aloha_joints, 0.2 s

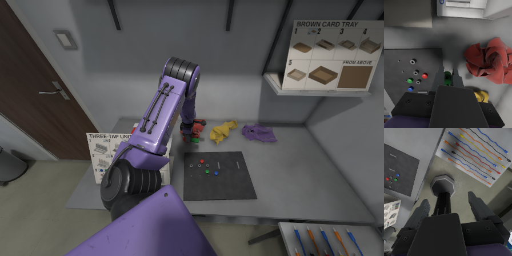R joints 168 33 40 112 -3 -99 75, 392 -162 492, 0 0 -100, 0 -100 0, 94. L joints 125 24 -29 94 31 -35 88, 418 525 125, 1 0 -100, 73 69 0, 20. Torso joints 825. Base. Head 53 45. Camera 99 65 783, 42 56 -71, 80 -60 0
[2.190, 0.419, -0.499, 1.648, 0.538, -0.604, 1.528, 0.21, 2.929, 0.580, 0.700, 1.957, -0.057, -1.719, 1.318, 1.00, 0.825, 0.000, 0.000, 0.000, 0.928, 0.791]

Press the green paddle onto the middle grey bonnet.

[2.316, 0.545, -0.590, 1.576, 0.389, -0.727, 1.243, 0.13, 2.931, 0.581, 0.700, 1.959, -0.057, -1.720, 1.318, 1.00, 0.825, 0.000, 0.000, 0.000, 0.927, 0.791]
